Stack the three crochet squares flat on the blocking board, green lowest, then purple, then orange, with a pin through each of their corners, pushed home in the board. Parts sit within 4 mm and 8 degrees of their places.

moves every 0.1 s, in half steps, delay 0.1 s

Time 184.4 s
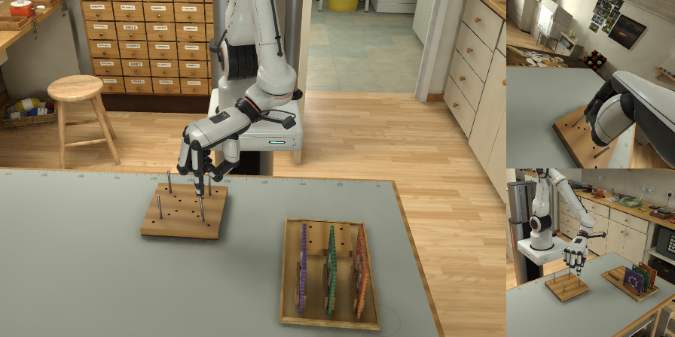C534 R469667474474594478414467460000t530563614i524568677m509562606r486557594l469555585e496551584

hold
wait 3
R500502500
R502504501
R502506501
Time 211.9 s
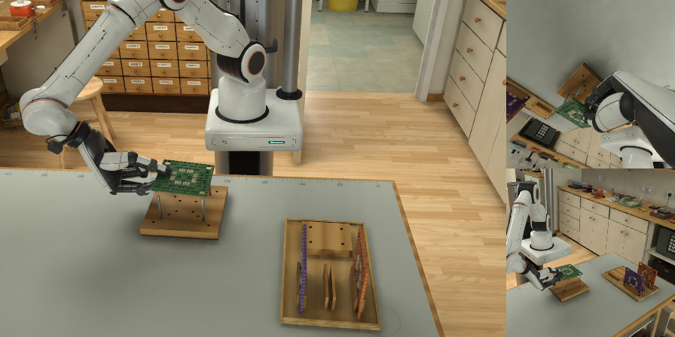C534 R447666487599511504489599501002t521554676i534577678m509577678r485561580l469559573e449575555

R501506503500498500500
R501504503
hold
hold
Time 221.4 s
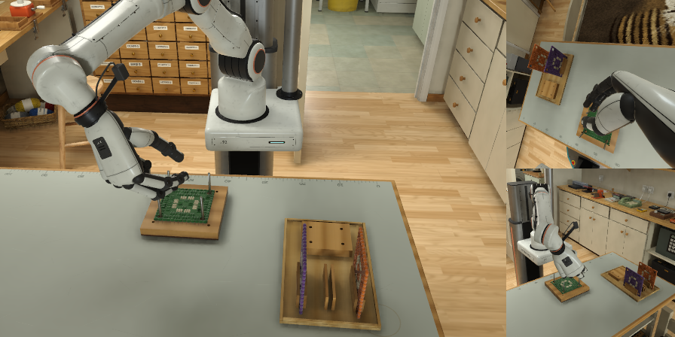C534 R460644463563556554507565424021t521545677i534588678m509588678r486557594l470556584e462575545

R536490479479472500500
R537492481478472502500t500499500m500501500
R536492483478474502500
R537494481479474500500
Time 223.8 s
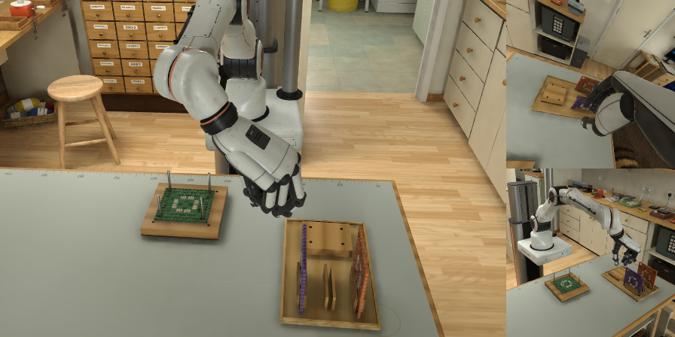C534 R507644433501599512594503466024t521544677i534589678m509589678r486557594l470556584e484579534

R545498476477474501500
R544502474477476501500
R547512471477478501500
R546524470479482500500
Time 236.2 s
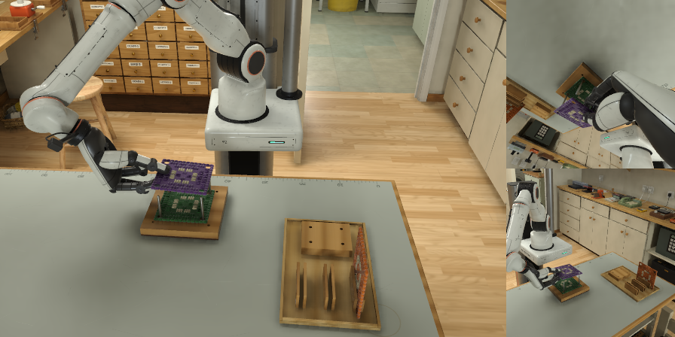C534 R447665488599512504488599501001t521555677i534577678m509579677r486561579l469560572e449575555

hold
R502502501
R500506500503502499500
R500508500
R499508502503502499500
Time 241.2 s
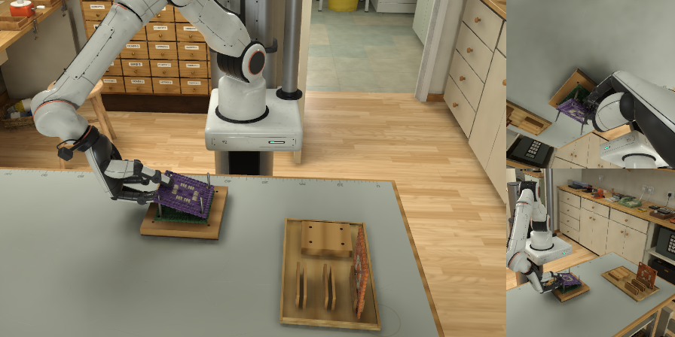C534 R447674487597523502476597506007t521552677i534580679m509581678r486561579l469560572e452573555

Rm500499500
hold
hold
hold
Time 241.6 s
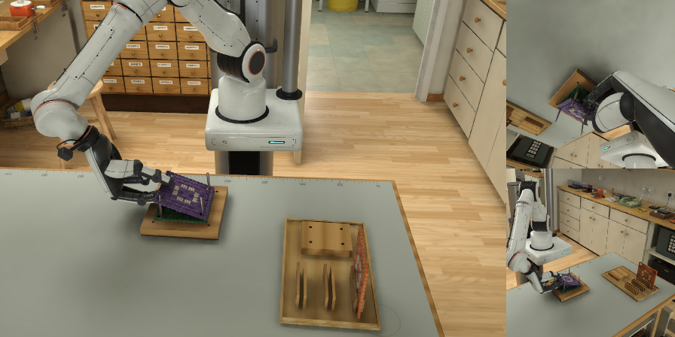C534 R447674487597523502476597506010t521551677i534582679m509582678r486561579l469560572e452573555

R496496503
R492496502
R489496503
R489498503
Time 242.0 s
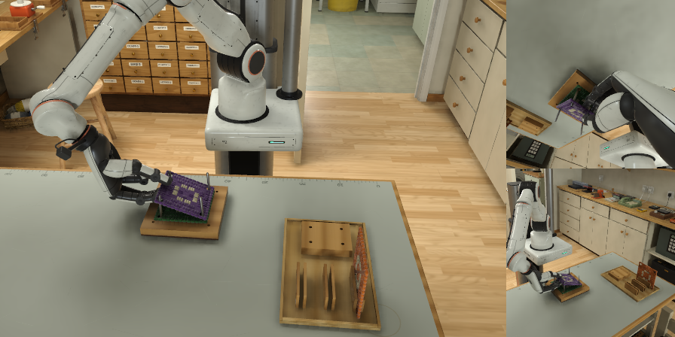C534 R446673487597524502476597506010t521551677i534582679m509582678r486561579l469560572e451574555

R487498502
R485498503
R485498503
R486498504
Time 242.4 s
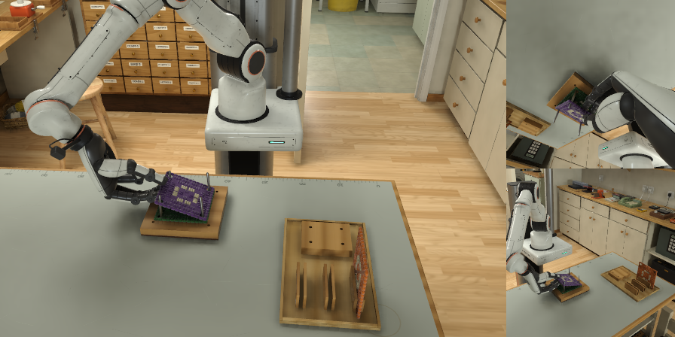C534 R443673487597523502476597506010t521551677i534582679m509582678r486561579l469560572e450575555

R486498504
R486496506r500499501l500500501
R483496507
R481496506r500499502l500499501
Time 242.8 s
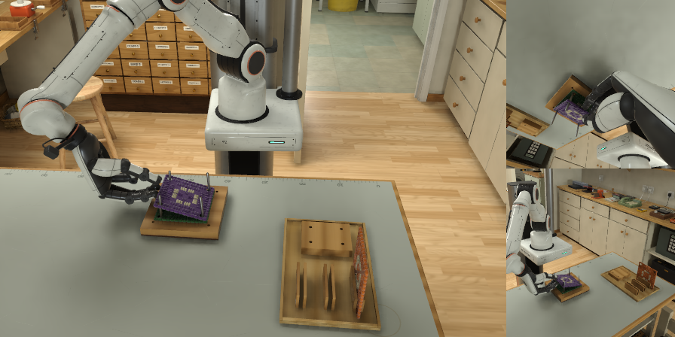C534 R440673488597523502476597506010t521551677i534582679m509581678r486561579l469560572e448576554

R482496504i500501500r500498505l500498504
R485496503m500501500r500498508l500497507
R493498501i499500499r500499508l501497508
Rr500499507l501499506
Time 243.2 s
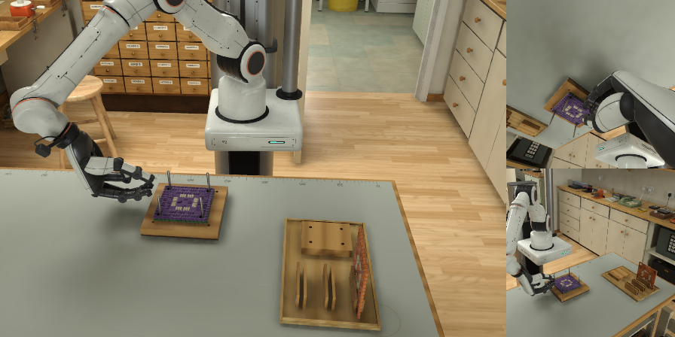C534 R435673488597524502476597506010t521551677i534583679m509582678r486558585l469557577e446577554

R502498501r500499505l500499504
Rr500499503
R501494503r500500502
R504478502502502501500l500500501
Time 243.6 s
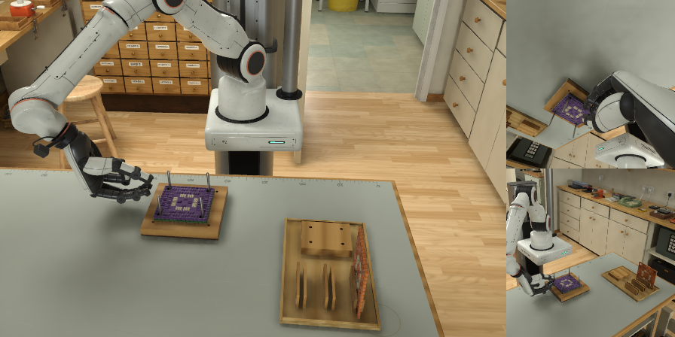C534 R435673488597523502476597506010t521551677i533582678m509582678r486557593l470555584e446578554

R504456502503502499500t500498499i500502500m500502500
R506428501
R506412497498498499500t500498500i500502500m500502500
R511426483489490503500t500498500
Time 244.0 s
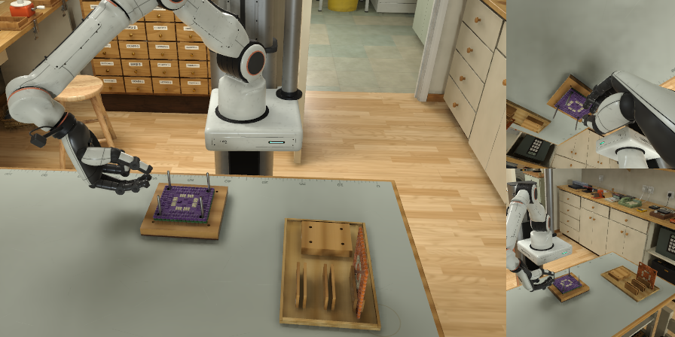C534 R436664488597523501477597508013t521550676i533584678m509584678r486557594l470555585e448575556

R514450466481480506500i500502500m500501500
R519470460479474505500m500501500
R524480460479474505500t501499500m500501500
R528484465478474504500m500501500
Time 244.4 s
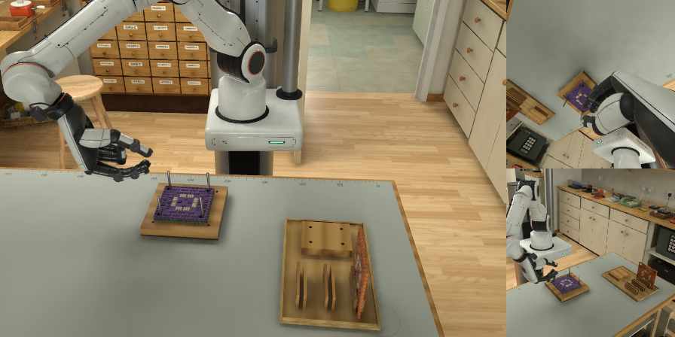C534 R438652483596527511473596494016t521548676i533586678m509585678r486557594l470555585e451573556

R529486468478474502500m500501500
R529486468478474502500
R530484466478474502500t500499500i500501500m500501500
R531484467479474505500
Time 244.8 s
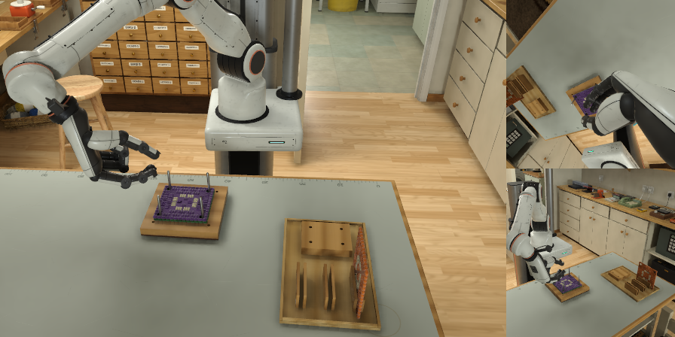C534 R443650476591533525474593473018t522547676i533586678m509586678r486557594l470555585e454574552

R532486470479476505500
R534486471478476502500
R537486470478474502500
R537488470480474503500
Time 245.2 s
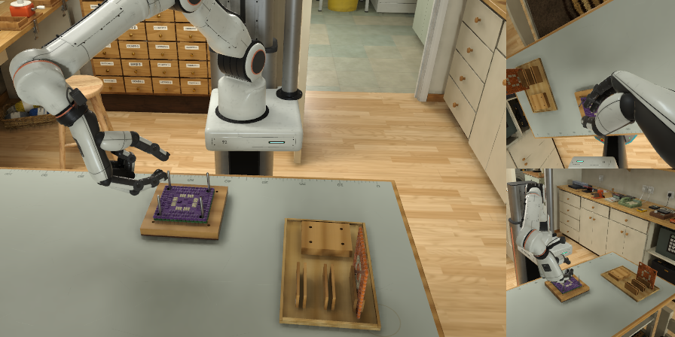C534 R450647469584540538480586454020t521546676i533587678m509587678r486557594l470555585e457575548

R540488472480474503500t500499500i500501500m500501500
R538488475481474501500
R538488475481474501500
R540490476478474502500
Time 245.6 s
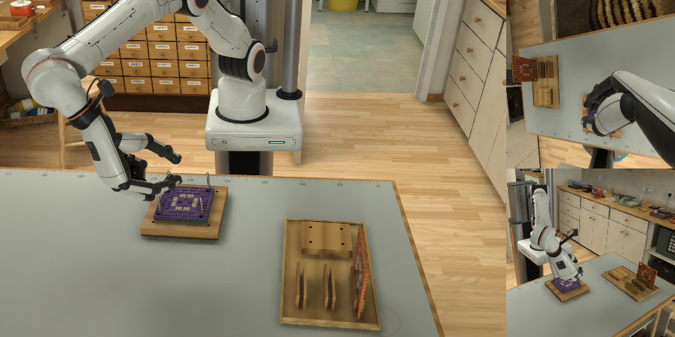C534 R458645463574548548490578439021t521545676i533588678m509588678r486557594l470555585e461577544

R540490476478474502500
R542490477481474501500
R541492479481474501500t500499500i500501500m500501500
R542492477481474501500
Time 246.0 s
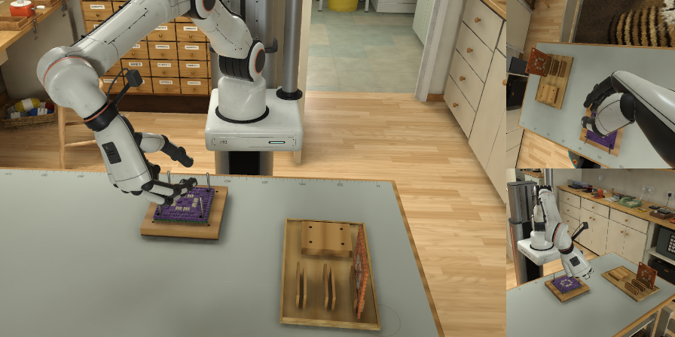C534 R465644458562556555503568427021t521545676i533588678m509588678r486557594l470555585e464577541

R541492474479474500500
R543492475479472500500
R543490480481472501500
R544494481481474501500
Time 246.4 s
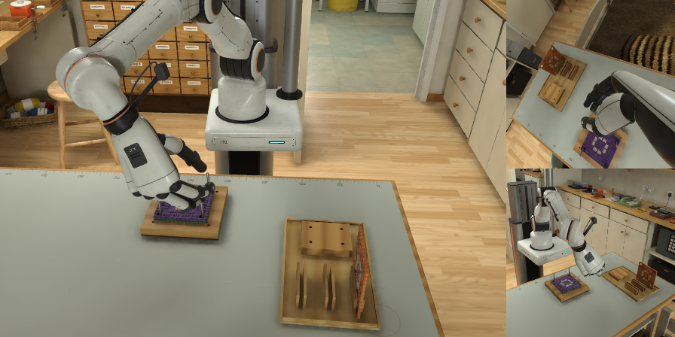C534 R474643452549565558519557420023t521544676i533589678m509589678r486557594l470555585e468579538

R547498480481474501500
R550498479480474498500
R550496479480472498500
R548498483481472501500
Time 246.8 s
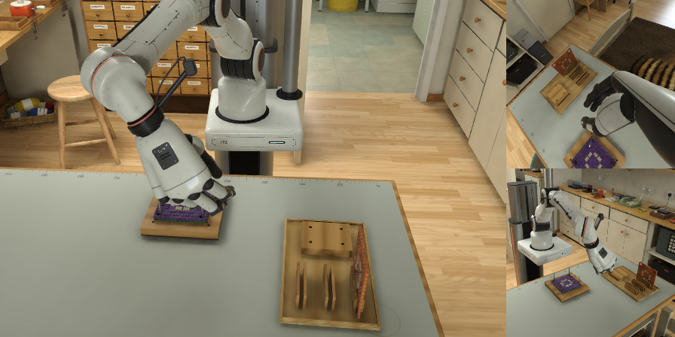C534 R483643447536574557536545419023t521544676i533589678m509589678r486557594l470555585e473580535

R547498484481474501500
R547498484479474500500
R546496482479474500500
R545496484480474498500
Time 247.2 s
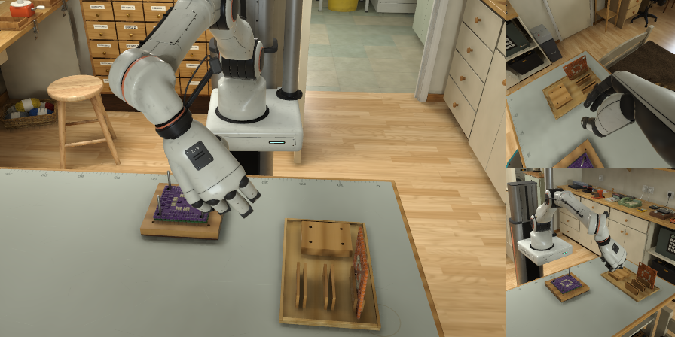C534 R493644442523582552553534423023t521544676i533589678m509589678r486557594l470555585e478581533

R549498485480474498500
R549498485479474500500
R551496486479472500500
R550496484479472500500
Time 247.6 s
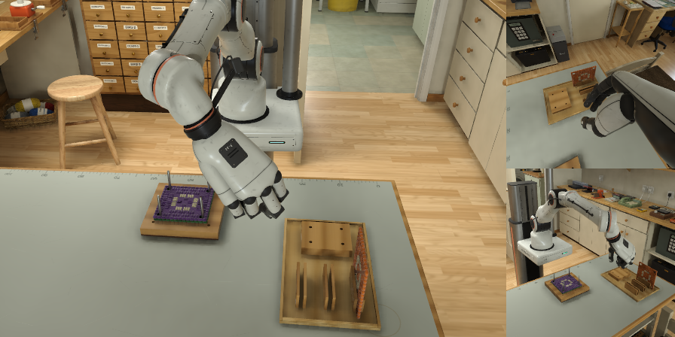C534 R503644438513589544569523431023t521544676i533589678m509589678r486557594l470555585e483582532

R551496482479474500500
R551496485480474498500
R551498485480474498500
R552498487479474500500
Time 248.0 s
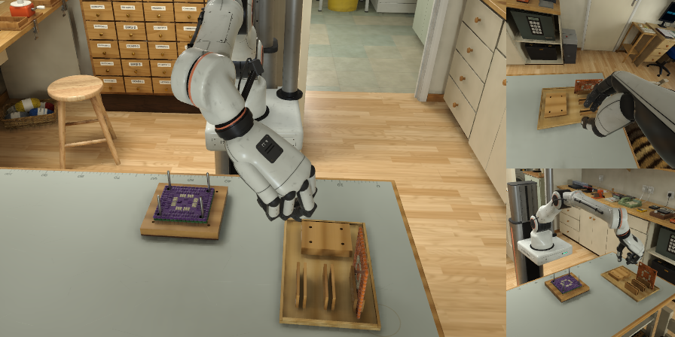C534 R514644433505595532582514445023t521544676i533589678m509589678r486557594l470555585e488583530

R554500488479474500500
R553498486478474499500
R556498485478474499500
R556496485478474499500
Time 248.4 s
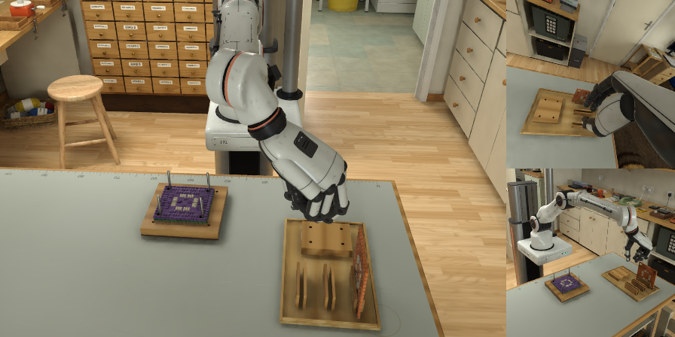C534 R526644429500599517592507461023t521544676i533589678m509589678r486557594l470555585e493584529

R558498486478474499500
R558500486478474499500
R559502484479476498500
R560512482479480498500
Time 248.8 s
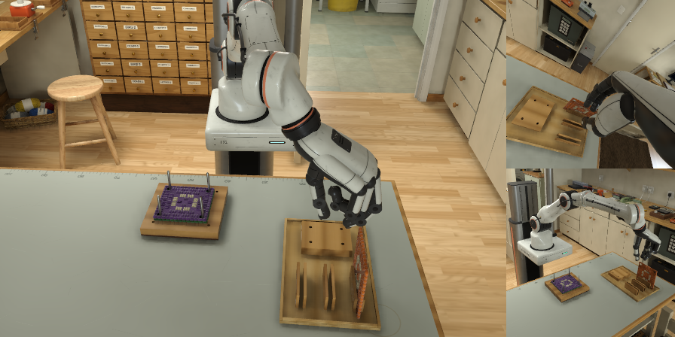C534 R539644424497600500598503480023t521544676i533589678m509589678r486557594l470555585e498586529

R552526480480484498500
R533536486488490498500
R512540495
R499526502
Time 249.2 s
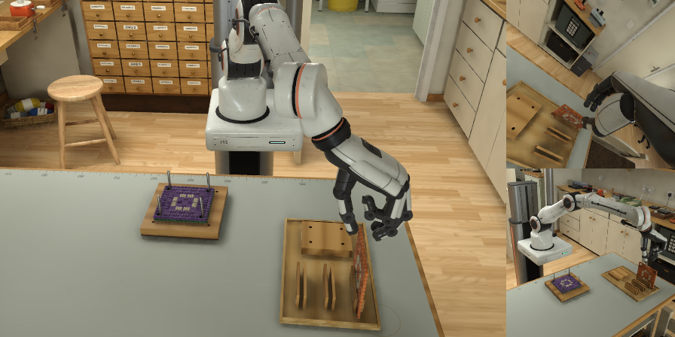C534 R550649419499599487600500492023t521544676i533589678m509589678r486557594l470555585e503588527

hold
hold
hold
hold
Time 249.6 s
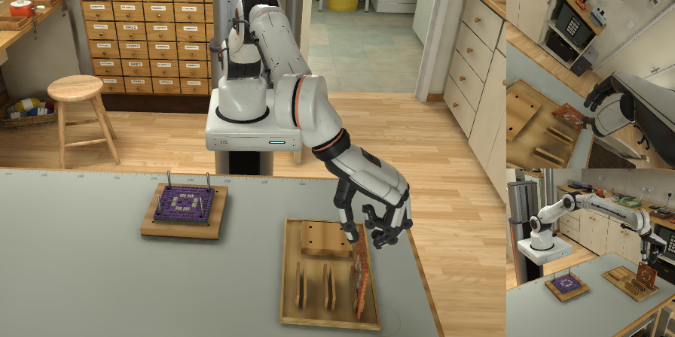C534 R550653419500599487600499492023t521544676i533589678m509589678r486557594l470555585e503587528

hold
hold
R496498503
R495498502
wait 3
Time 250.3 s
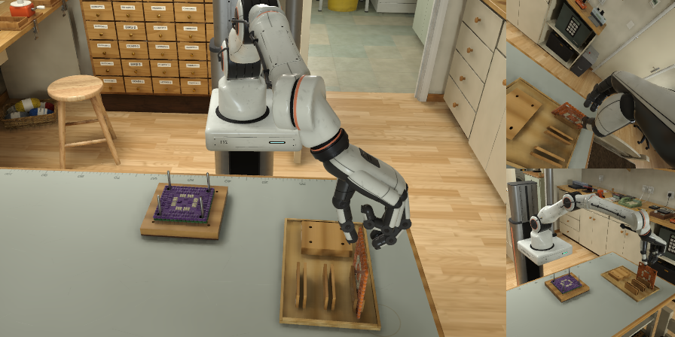C534 R550653419500599487600499492023t521544676i533589678m509589678r486557594l470555585e502587528

R497504501
R497512501
R496520500
R496524500
R497528501
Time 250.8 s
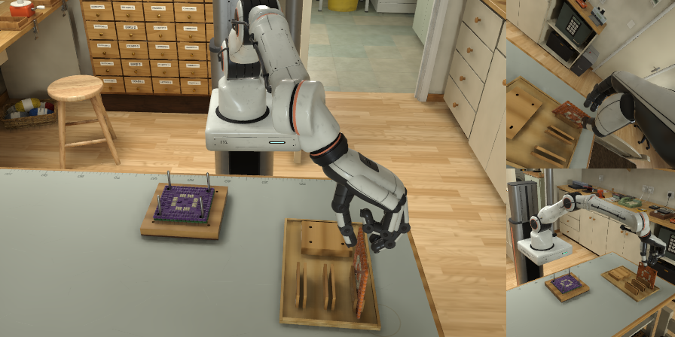C534 R550656419500599487600499492023t521544676i533589678m509589678r486557594l470555585e502588527

R496526503500500500500
R498522504
R498518504
hold
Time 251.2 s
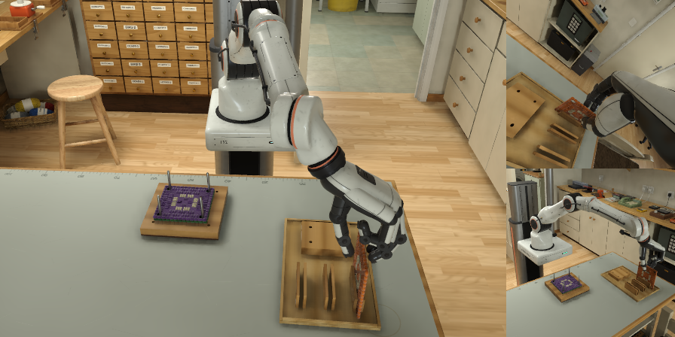C534 R549662419499599487600500492023t521544676i533589678m509589678r486557594l470555585e502589527

hold
hold
hold
R501500503t500502500i500498500m500498500
R504502502t500503500i500499500
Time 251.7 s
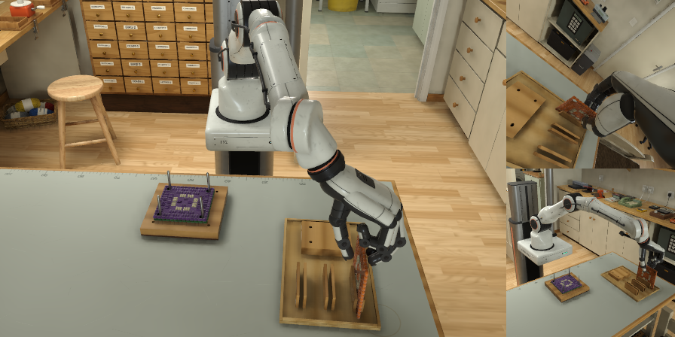C534 R549663419499599487600500492023t521544676i533589678m509589678r486557594l470555585e502589527

Rt501509498i500497499m499496498r500500497l500501497
Rt500503500i500497500m500496500r501500500l501500500
Rt500502501i500497501m500496501r500500501
Ri500497501m500497501
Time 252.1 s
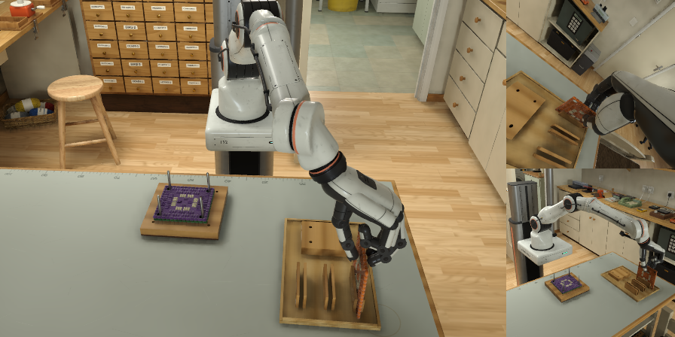C534 R550664419499599487600500492013t522551675i533586677m509585677r486557592l470556583e503589527

Rt500503500i500495500m500495500
Rt500505500i500494500m500494500
Rt500505500i500494500m500495500
Rt500502500i500494500m500499500
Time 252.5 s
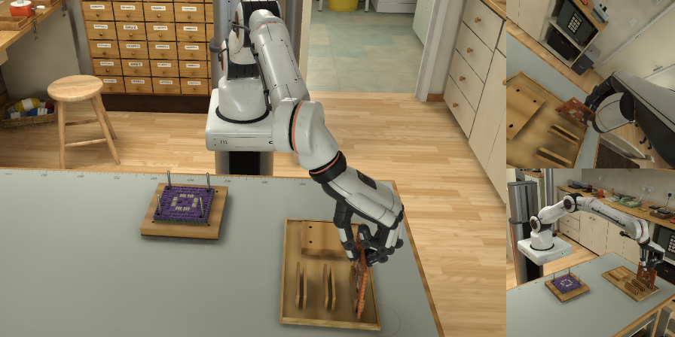C534 R550663419499599487600499492006t522552677i534580678m509579678r486557594l471555585e503589527

Rt500504499i500497499m500497499
Rt501512496i499495498m500493497r500500497l500501497
Rt502519493i498492496m499490495r500500496l500500496
Rt502520493i498490496m499490495r500500496l500500496
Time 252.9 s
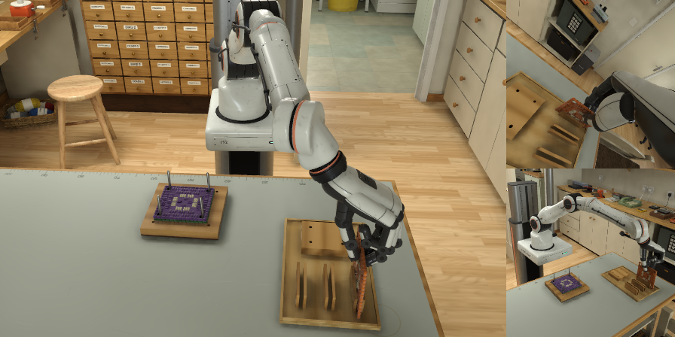C534 R550663419500599487600499492003t522554677i534578679m509578678r486557593l470556584e503589527

Rr500500496l501501496
Rr500501496l501501496
Rr500501496l500501497
Rr500501496l500500497
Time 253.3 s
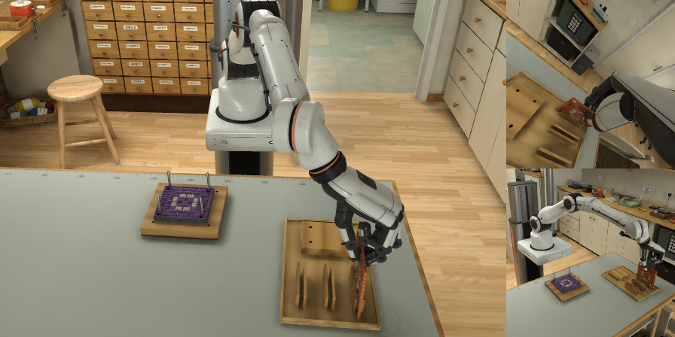C534 R550664419500599487600499492002t522554676i534578678m509577678r486558587l471557578e503589527

Rr500501496l500501497
hold
Ri497491496r500501497l500501498
R499492502
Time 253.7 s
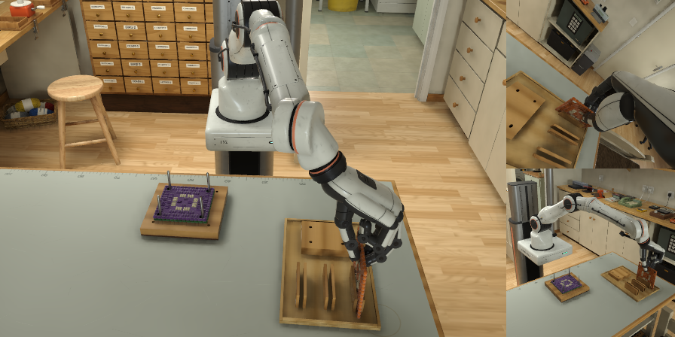C534 R550664419500599487600499492002t522554676i534578678m509577678r486559582l470558574e503589527

R499488502t502519493r499502498l499501499
R499482502
R499476502
R499470502
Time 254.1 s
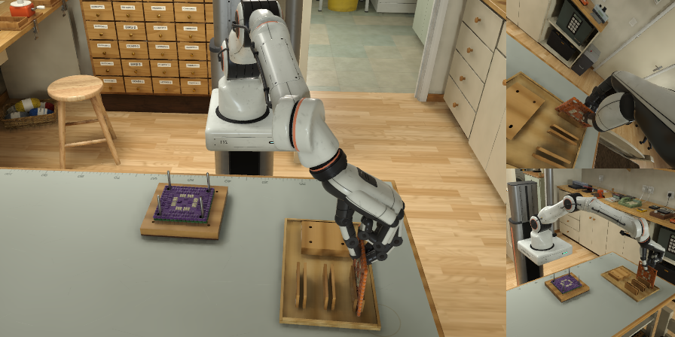C534 R550662419500599487600499492002t522555676i533578678m509577678r485560580l469559573e503589527

R498464504
R498460504
R498454504
R501454514
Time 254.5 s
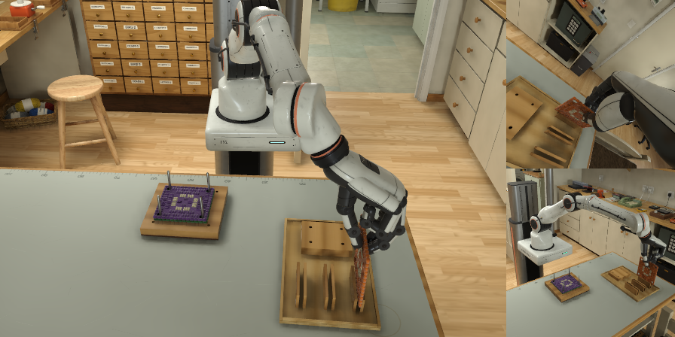C534 R550654419500599487600499492002t522555676i533578678m509577678r485561580l469559573e503588527

R504450527500498500500
R505438541
R503428549500500500500
R488440552506508501500
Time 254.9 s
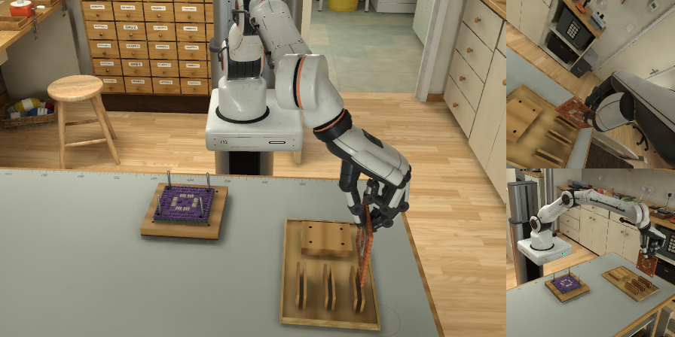C534 R551644423500599487600499493002t522555676i533578678m509577678r485561580l469559573e502582532

R468462546513514500500
R451482532521520500500
R442494519523526499500
R439500512525528500500
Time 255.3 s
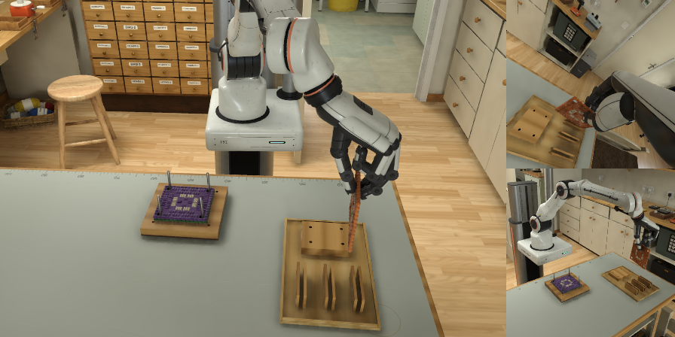C534 R546634433499600494599500484002t522555676i533578678m509577678r485561580l469559573e500573540

R439498512523526499500
R440496515523526499500
R439498517523528499500
R440500515521528500500
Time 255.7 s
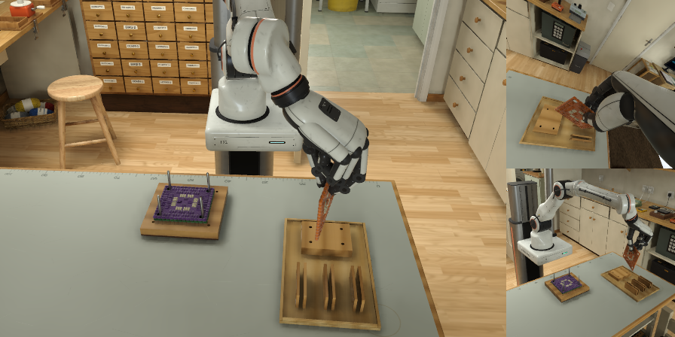C534 R533634437501599512593504464002t522555676i533578678m509577678r485561580l469559573e495573540

R441500516521528500500
R446500516522526501500
R449500515522526501500
R451498515521528500500
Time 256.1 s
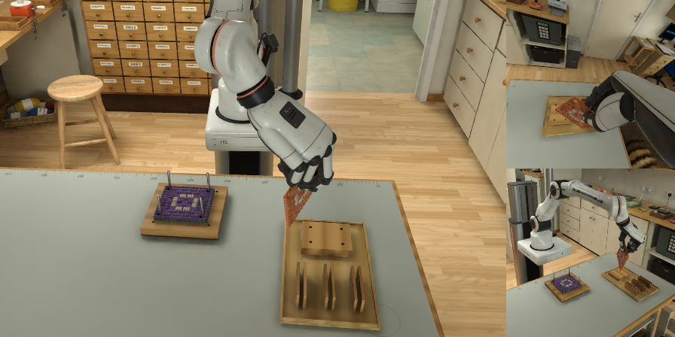C534 R520635441506596527583511446001t522555676i533578678m509577678r485561580l469559573e490572540

R451496519521528500500
R450496521521526500500
R452498522522526498500
R452500522522526498500
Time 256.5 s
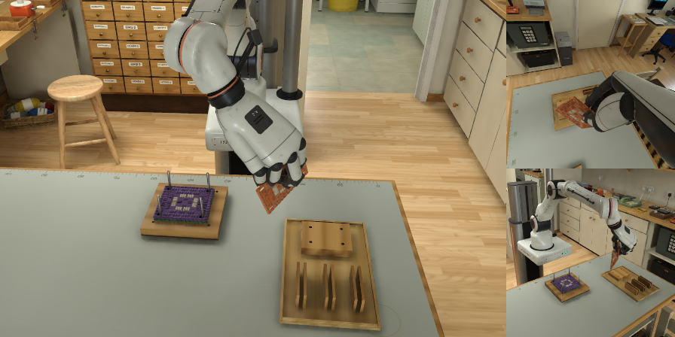C534 R510634445514590540570520432001t522555676i533578678m509577678r485561580l469559573e486572541

R453502520522526501500
R456502522521526500500
R455504524521526500500
R457502525522526498500
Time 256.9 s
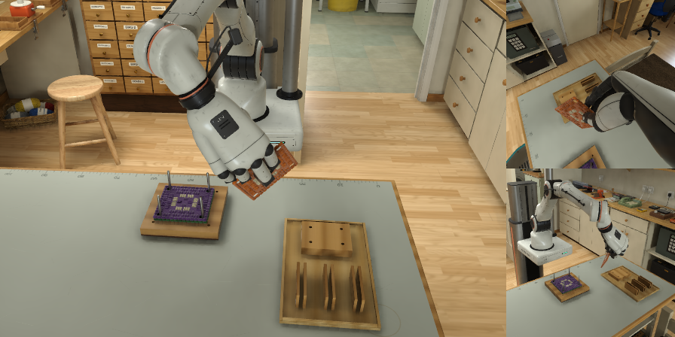C534 R500634450524583550555531423001t522555676i533578678m509577678r485561580l469559573e481571543

R461500522522526498500
R460502524521526500500
R457504525521526500500
R457506525522526498500
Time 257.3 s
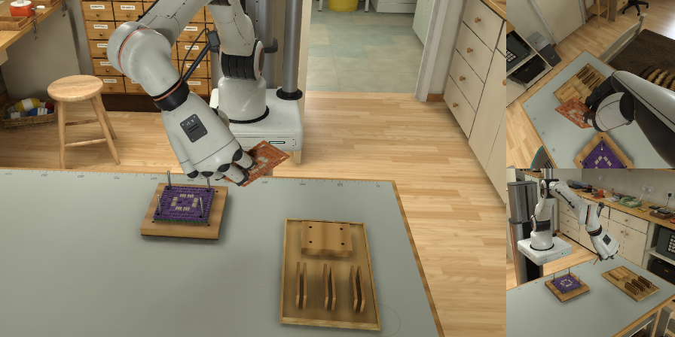C534 R492635455537574557539543419001t522555676i533578678m509577678r485561580l469559573e478570545

R461506522522526498500
R461508522521526500500
R460510524521528500500
R460510524522528498500
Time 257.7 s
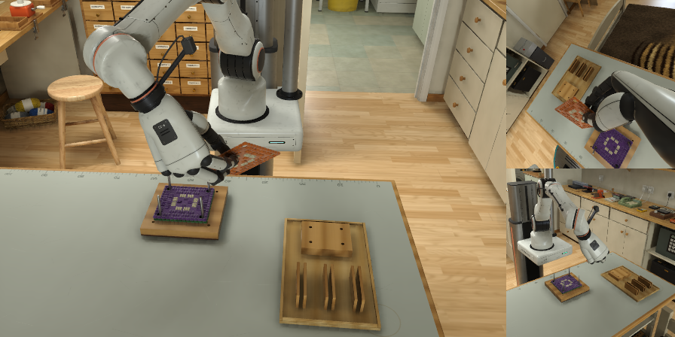C534 R484636460550564559523556420001t522555676i533578678m509577678r485561580l469559573e473570546

R461506522522526498500
R462506520521526500500
R462508520519526499500
R463508523519526499500
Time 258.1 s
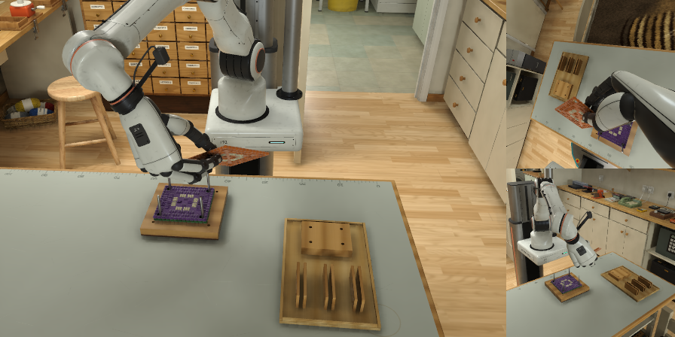C534 R476637465563554556507568427001t522555676i533578678m509577678r485561580l469559573e470569549

R464510524522526498500
R465510522522526498500
R464512521522526498500
R463512523520526497500
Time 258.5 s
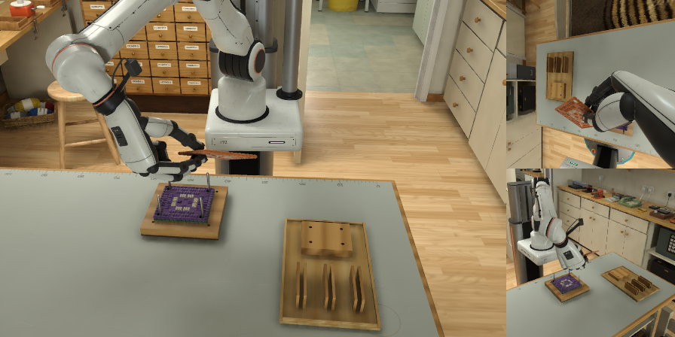C534 R468639469575544549494578438001t522555676i533578678m509577678r485561580l469559573e466569551

R463514526520526497500
R465514527522526498500
R467514528522526498500
R467512528522526498500
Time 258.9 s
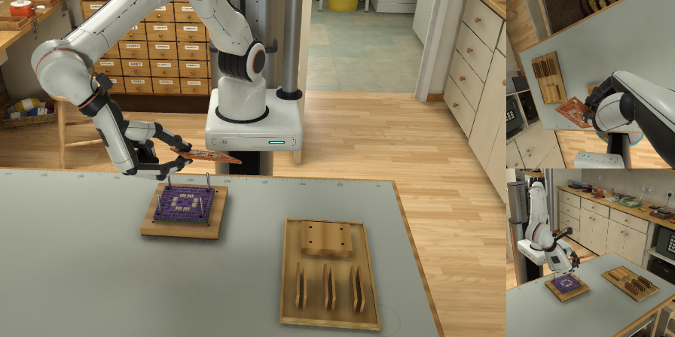C534 R461642473585535538484587454001t522555676i533578678m509577678r485561580l469559573e462569553

R469512529522526498500
R469514529522526498500
R469516531520524497500
R469514531521524495500
